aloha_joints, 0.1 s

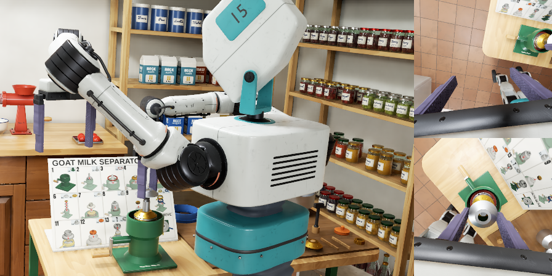R joints 105 9 -99 82 -75 85 45, 465 4 1027, 0 0 -100, 44 -90 0, 67. L joints -25 135 42 93 -49 94 -149, 426 310 1208, 0 0 -100, 0 -100 0, 128. Torso joints 406. Base. Camera -799 1010 1530, 70 -69 -20, -69 -72 8
[-0.439, 2.364, 0.726, 1.625, -0.863, 1.640, -2.605, 1.00, 1.826, 0.164, -1.736, 1.434, -1.303, 1.492, 0.786, 0.52, 0.406, 0.000, 0.000, 0.000]

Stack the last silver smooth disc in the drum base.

[-0.439, 2.363, 0.726, 1.624, -0.863, 1.640, -2.606, 1.00, 1.818, 0.165, -1.741, 1.440, -1.311, 1.481, 0.790, 0.48, 0.406, 0.000, 0.000, 0.000]
